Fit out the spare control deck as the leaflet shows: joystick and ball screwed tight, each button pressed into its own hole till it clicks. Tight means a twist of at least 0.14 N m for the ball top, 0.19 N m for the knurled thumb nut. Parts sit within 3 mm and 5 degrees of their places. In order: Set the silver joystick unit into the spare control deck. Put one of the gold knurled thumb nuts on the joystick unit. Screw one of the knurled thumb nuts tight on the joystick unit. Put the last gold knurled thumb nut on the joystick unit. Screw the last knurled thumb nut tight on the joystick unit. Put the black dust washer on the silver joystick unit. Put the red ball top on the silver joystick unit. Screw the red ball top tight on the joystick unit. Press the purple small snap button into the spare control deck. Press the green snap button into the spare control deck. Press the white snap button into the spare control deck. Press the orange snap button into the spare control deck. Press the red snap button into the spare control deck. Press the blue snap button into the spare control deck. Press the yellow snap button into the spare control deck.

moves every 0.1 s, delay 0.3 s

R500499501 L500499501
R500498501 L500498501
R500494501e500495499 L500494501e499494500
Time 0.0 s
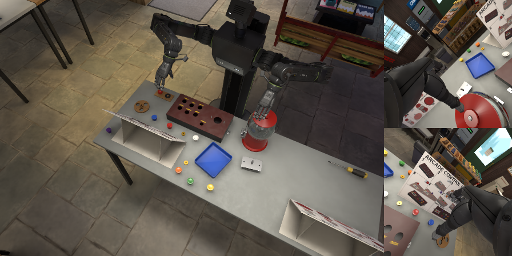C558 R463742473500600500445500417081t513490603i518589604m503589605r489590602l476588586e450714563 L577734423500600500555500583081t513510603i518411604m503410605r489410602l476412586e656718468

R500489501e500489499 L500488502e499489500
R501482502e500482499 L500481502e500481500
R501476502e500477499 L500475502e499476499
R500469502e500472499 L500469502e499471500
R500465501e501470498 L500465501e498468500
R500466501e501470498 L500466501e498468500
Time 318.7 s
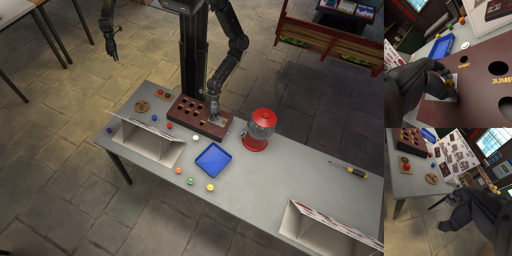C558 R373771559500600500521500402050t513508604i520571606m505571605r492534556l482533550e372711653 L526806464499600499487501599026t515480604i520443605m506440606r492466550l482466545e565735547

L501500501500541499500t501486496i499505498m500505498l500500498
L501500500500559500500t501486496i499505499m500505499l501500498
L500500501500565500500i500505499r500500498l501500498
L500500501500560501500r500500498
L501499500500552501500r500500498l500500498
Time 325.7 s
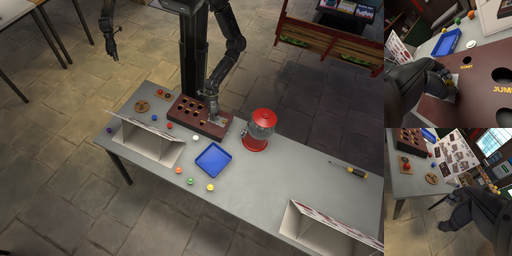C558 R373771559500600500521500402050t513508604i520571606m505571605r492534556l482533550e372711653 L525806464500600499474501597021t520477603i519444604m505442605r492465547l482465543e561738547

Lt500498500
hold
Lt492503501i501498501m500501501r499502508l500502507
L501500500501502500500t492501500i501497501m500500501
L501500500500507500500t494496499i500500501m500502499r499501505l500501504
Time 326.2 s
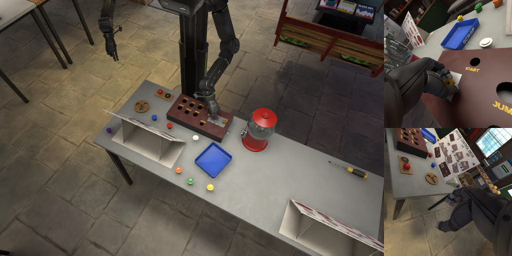C558 R373771559500600500521500402050t513508604i520571606m505571605r492534556l482533550e372711653 L526806465501600498454502589020t521475604i519444604m505442605r492465547l482465543e553743550

L502500500500523500500t498491498i499503500m500503499r500499498l500499498e525487496
L502500500500542500500t499490498i499504499m500504499r500500497l501500498
L502499500500558500500t500489497i500504499m500504499l501499498
L501499500500566500500t499488497i500503499r500500498l501499498
L502499500500561501500t499488496m500504498r500500498l500500498
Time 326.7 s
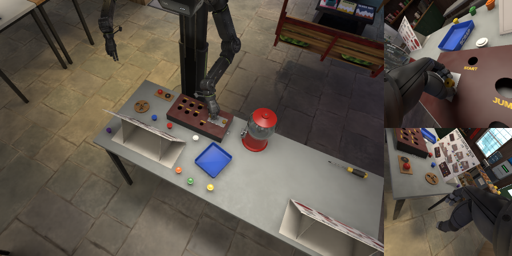C558 R373771559500600500521500402050t513508604i520571606m505571605r492534556l482533550e372711653 L525806465501600498465502594020t514476604i519444605m505444605r491466553l482466548e555742550

L503499500500553501500t498486496i500503499m500506498r500500498l500500498
L504499500500545501500r500499498l500500498
L504498499500539501500t497488497r500499498
L508498498500532501500
L510498496499526500500i500501500m500505498r500499499l500499499
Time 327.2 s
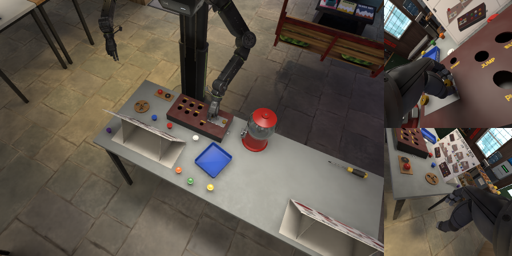C558 R374771559500600500521500402050t513508604i520571606m505571605r492534556l482533550e372711653 L524806465500600499541501591014t516474603i519449604m505445604r492466550l482466545e572726539

L510498495499522499500t496490497i500502500m500505498r500499499
L508498495498521499500t496490497
L505498496499521500500r500499499
L505498497499522501500t493491497i499502499m499507498
L505498496500532501500
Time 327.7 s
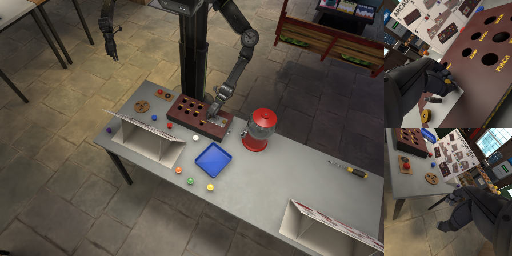C558 R373771559500600500521500402050t513508604i520571606m505571605r492534556l482533550e372711653 L525806466500600500574500567008t522469603i520450604m506446604r492465548l482465543e574711525

L504498497500546501500t492493497
L503498497500542501500t492496499i500502500m500505499r500500501l500500501
L503498497499527502500t490503501i500500501m500503499r500502503l501501503
L503498497499496501500t489514503i501493501m500495500r500501504l501502505
L503499497499468500500t489515502i500492501m500494500r500502507l500501503
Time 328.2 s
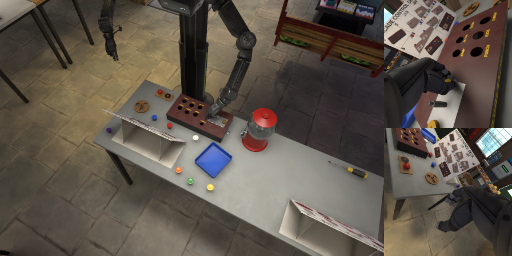C558 R373771559500600500521500402050t513508604i520571606m505571605r492534556l482533550e372711653 L526806465500600500595500532005t524465602i519449604m505446605r492464547l482465543e570717526

L503499498500457500500t487514501i500492500m500494500r500501505
L501499500500461501500t490509500i500496500m500497500r500500504l500500501e520482503
L500498502499470502500t494506500i500499500m501500500
L499499502499476501500t499501500i500501500m500501500r500500501l500500501
L500499502499479501500t502498500l500500501
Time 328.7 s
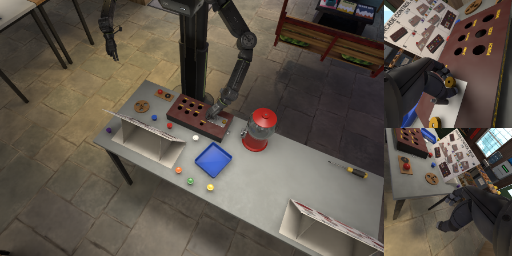C558 R374771558500600500521500402050t513508604i520571606m505571605r492534556l482533550e372711653 L527806464500600499589500546028t513481604i520440605m505440605r492467554l482466547e570717526

L499499502500480501500t503497500l500500501
L498499503500481502500t503497500l500501502
L496499503500476502500
L498499502500468501500
L502499499499460500500
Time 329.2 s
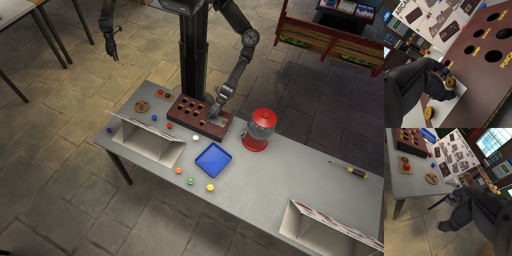C558 R373771559500600500521500402050t513508604i520571606m505571605r492534556l482533550e372711653 L527806465500600499570501572029t511482604i520440605m505441605r492466556l482467549e574710524

L505499497499451499500
L508499497498442498500
L508499499498434498500e457556543
L507499500499429498500e445552532
L505500502499440499500t500496500i500504500m500504500
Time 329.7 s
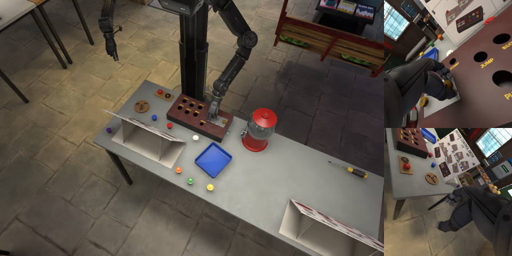C558 R373771559500600500521500402050t513508604i520571606m505571605r492534556l482533550e372711653 L524806465499600500532501595028t513481604i520440605m505441605r492466556l482468550e574723536

L502500502499462499500
L501500502499494499500i500504500m500504500
L501500501500526499500t500502500i500504500m500504500
L501501501500550500500t500497500i500501500m500501500
L501501501500563500500t501491498i500502499m500502499r500500498l501499498e550453473
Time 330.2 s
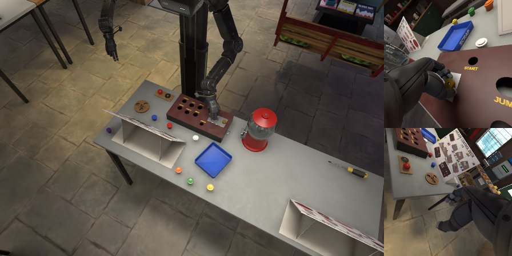C558 R373771559500600500521500402050t513508604i520571606m505571605r492534556l482533550e372711653 L526806464500600498460502592022t513479604i520444605m505444605r492466556l482468550e558740548

L501500502500563501500t501485496i499504498m500505498
L502499501500555501500i499505498m500506497r500500497l501500498
L503499500501547501500t500487497i499505499m500509497l500500498
L504499500501541501500t498489497i500503500r500500498
L505499499500534501500r500500498l500500498e502455455
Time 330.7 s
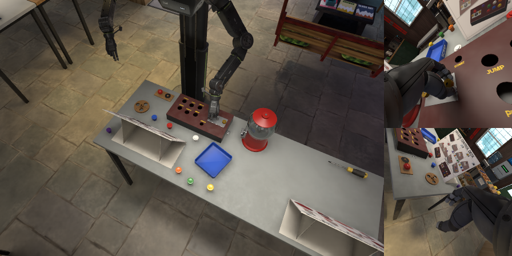C558 R374771559500600500521500402050t513508604i520571606m505571605r492534556l482533550e372711653 L525806465500600498524502597017t514476604i519448604m505444605r492466554l482467548e570730543

L509499498499527500500r500500498l500499498e497465464
L509499496499522500500r500500498e496481480
L508498496499519499500t495491497r500500498l500499498
L506498497499519500500i500501499r500500498
L505498497499520501500t491492497i499502499r500499498
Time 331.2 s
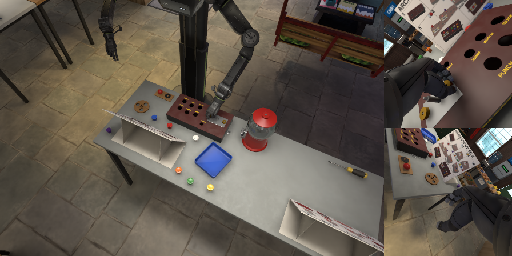C558 R373771559500600500521500402050t513508604i520571606m505571605r492534556l482533550e372711653 L525806466499600500568501574012t517474603i519451604m505446605r492466551l482466545e574712526

L505499497499520501500
L504499496499528501500
L504499496499542500500t489492497r499499499l500499499
L504498496499544501500t494496499i500502499m500504498
L503498496499530501500t500499500i500501500m500500501r500501500l500500501
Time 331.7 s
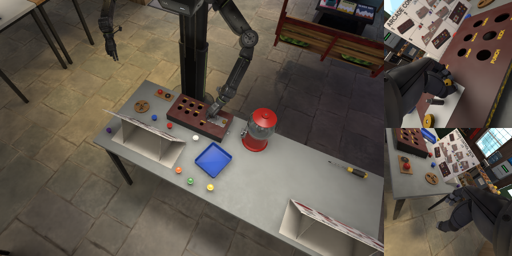C558 R373771559500600500521500402050t513508604i520571606m505571605r492534556l482533550e372711653 L526806466499600500584501554013t519473603i519450604m505446605r492466548l482466544e573714526

L503499496500503501500t500501500i500499500m500499500r501501501l500501501
L503499497500473500500t499502500i500499500m500499500e517489506
L502499498500459500500t497502500i499499500m500498500
L502499500499461501500t497502500i499499499m500497500
L501499501499469501500m500497500
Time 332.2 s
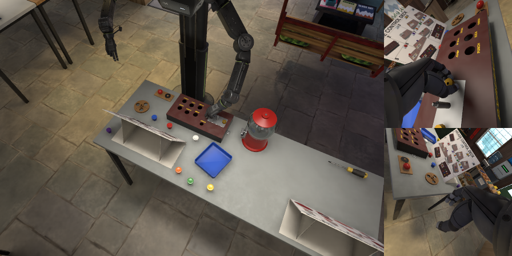C558 R373771559500600500521500402050t513508604i520571606m505571605r492534556l482533550e372711653 L526806465499600500598501522016t521475603i520447605m505444605r492466548l482466544e566719524

L500499501499476501500i499501499
L500499500499480501500i499502499
L498499502500482502500i500503500
L498499503500483502500i500503500e504499503
L499498503500483501500
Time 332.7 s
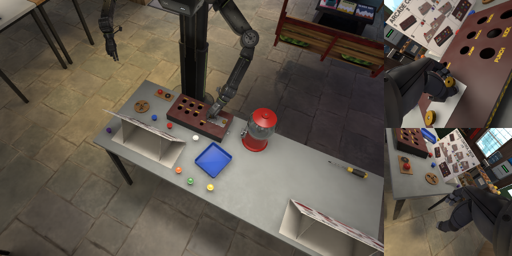C558 R373771559500600500521500402050t513508604i520571606m505571605r492534556l482533550e372711653 L527806465500600499578501562023t519478604i519444604m505441605r492466548l482466544e573713525

L499499502500477501500
L501499500500467500500
L503499498499458499500i500499500
L505499497499447499500t499500500i500498500r500500501l500500501
L508499497498438498500
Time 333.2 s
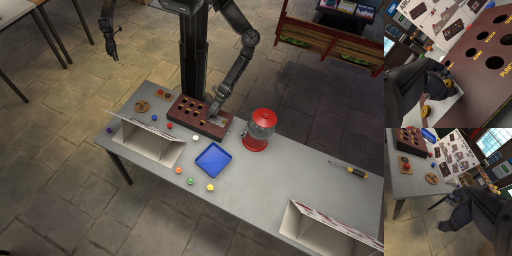C558 R373771559500600500521500402050t513508604i520571606m505571605r492534556l482533550e372711653 L525806466498600500561501579021t518478604i519446604m505441605r492466548l482466544e575713527

L508499499498432498500t498501500i501498500r500500502
L507499500499429498500t495502501i501497501m500501500r499500506l501501506
L504499502499444499500i501497501m500501500r499500506l501501505
L502500503499467499500t497496500i500500501m500502500r499500504
L501500502499501499500t499490498i499503500m500504499r500499499l500500499
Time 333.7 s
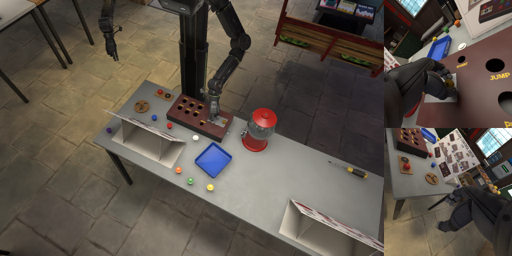C558 R373771559500600500521500402050t513508604i520571606m505571605r492534556l482533550e372711653 L525806464499600499495501600023t517478604i519444604m505441605r492466550l482466545e567733545

L501500501500532499500t501485496i499507499m500507498r500500497l500500498
L501500501500553499500i499506498e549465483
L500500500500565500500t500486496i500506498m500506498r500500498l501500498
L501500501500563501500r500500498
L501499500500556501500r500500498l501500498
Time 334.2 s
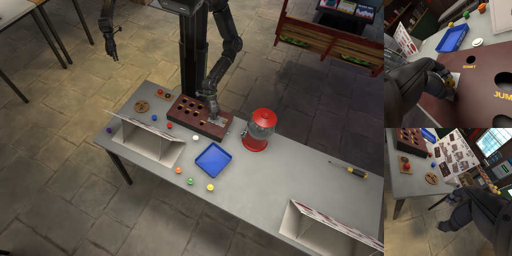C558 R373771559500600500521500402050t513508604i520571606m505571605r492534556l482533550e372711653 L526806465501600498476502597019t514476604i519445605m505445604r492466553l482467548e557741550

L502499500500548501500i500502500r500500498l500500498
L502499500500541501500m500506498r500500498
L506499499500534500500i499502499r500500498l500500498e501454454
L509499497500527500500i499501500r500499498l500499499
L509498495499523500500l500499499
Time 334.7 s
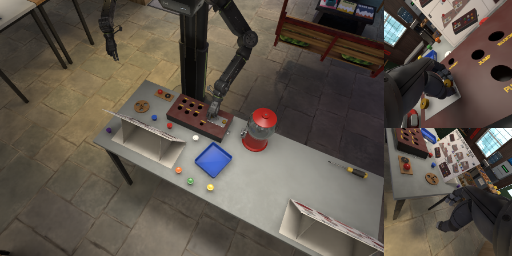C558 R374771559500600500521500402050t513508604i520571606m505571605r492534556l482533550e372711653 L524806466499600499551501586015t513475604i520449604m505445604r492466550l483467545e574722536

L507498496499522500500t496491497m499506498
L505498496499523501500t493492497i500502499m499507498r500499499l500499499
L504498496499526501500
L504499496499537501500t491492498i500503499
L504499496499547501500
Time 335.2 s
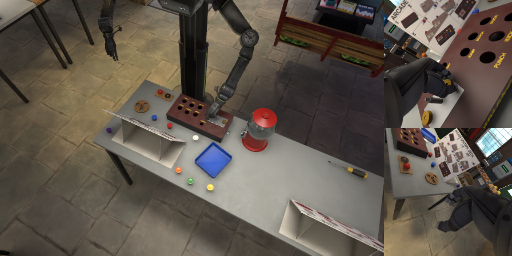C558 R373771559500600500521500402050t513508604i520571606m505571605r492534556l482533550e372711653 L525806466500600500578500563013t519472603i519449604m505445604r492465548l482466543e573713526

L503498496499541501500t489492497r499499499
L502498496499527502500
hold
hold
hold
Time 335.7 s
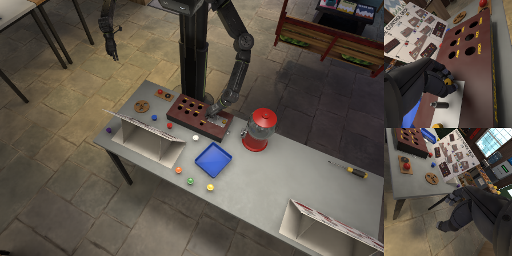C558 R373771559500600500521500402050t513508604i520571606m505571605r492534556l482533550e372711653 L526806466499600500598501519013t518472604i520449604m505444605r492464547l482465543e567719525

hold
L501498495499498500500t494494498i500502499m500506498
L501498495499492500500t498498500i500501500m500502500
L502499495499475500500t500501500i500499500m500499500
L502499496500458500500t499501500i500499500
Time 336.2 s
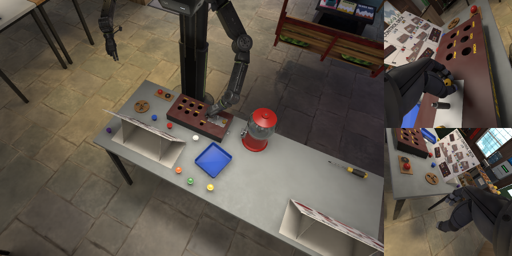C558 R373771559500600500521500402050t513508604i520571606m505571605r492534556l482533550e372711653 L526806466498600500599502513014t517473603i520449604m505444605r491464547l482465543e565720524

L502499497500455500500t498501500i499498500m500498500
L501499499499462501500t498501500m500497500e519482501
L500499500499471501500t498501499i499500499m500496500
L500499500499476501500
L500499501499478501500m500499500e505485493
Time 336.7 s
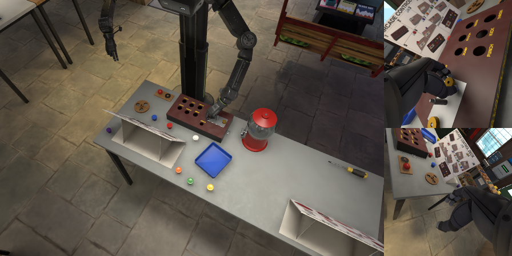C558 R373771559500600500521500402050t513508604i520571606m505571605r492534556l482533550e372711653 L527806465500600500587500549020t518476604i520444605m505443605r491464547l482465543e570717527

L499499502500479502500
L497499503500477502500t499499500i500501500
L497499502500469501500
L499498501499461500500t500498500
L503498498498452499500t500499500e485557555
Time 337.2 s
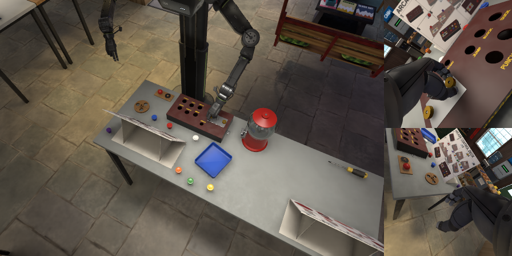C558 R373771558500600500521500402050t513508604i520571606m505571605r492534556l482533550e372711653 L526806465500600499568501574024t517478603i520444604m505440605r491464547l482465543e574711525

L507498497498442499500
L508499498498434499500t499502501i500498501r500500501l500501502
L508499500499429499500t498503501i500497501r500502505l500502504
L506500501499436498500t496502501i500501501m500504500r500502509l501502507
L504500502t497501500
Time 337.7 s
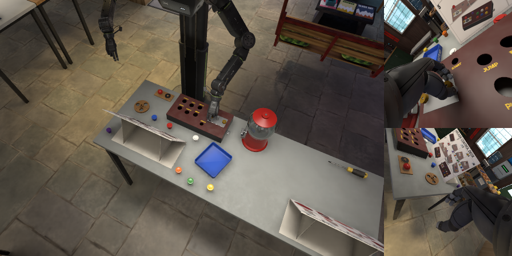C558 R373771559500600500521500402050t513508604i520571606m505571605r492534556l482533550e372711653 L524806465499600499520501598022t517477603i520445604m505440605r491464547l482465543e571727540

L502500502500487498500i500504500m500505500e487507502
L502500502500520499500t499500500i500503500m500505500
L502501501500545500500t500497500i500501500m500501500
L501501502500561500500t500491499i500503499m500502499r500500498l500500499
L501500502500565500500t501486497i499505498m500504498l500500498
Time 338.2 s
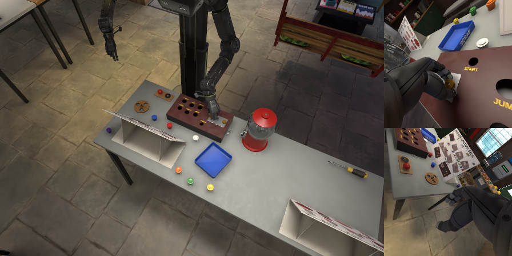C558 R373771559500600500521500402050t513508604i520571606m505571605r492534556l482533550e372711653 L525806464501600498462502592022t513480604i520446605m505445605r491466556l482467550e554742550

L502500502500559501500t500485496i499506498m500505498r500500497l501500498
L502500500501551501500t500486496i499507498m500509497l501500498
L503499501501544501500i500505499r500500498l501500498
L506499499500537501500i500502500r500500498l500500498
L509499498500530500500t499489497i500501500m499507497r500500498l500500498
